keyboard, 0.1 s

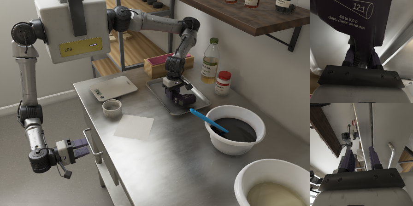R -280 791 761, 89 3 46, -3 100 -2, 38. L 97 765 1104, 0 100 0, -83 0 -55, 33. Base. Camera 790, 1 60 80, 100 -1 0

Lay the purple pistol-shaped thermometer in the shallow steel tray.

L> x33
